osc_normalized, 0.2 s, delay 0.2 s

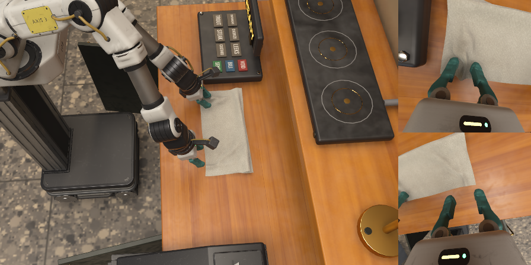R 516 -396 1001, 41 0 -91, 0 -100 0, 35. L 556 -166 917, 49 -3 -87, -7 -100 0, 22. Camera 492 -832 2013, 3 45 -89, 100 -7 0

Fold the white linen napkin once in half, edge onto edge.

[0.000, 0.000, 0.000, 0.000, 0.000, 0.000, 0.02, 0.003, 0.021, 0.001, 0.000, 0.000, 0.000, -0.16]
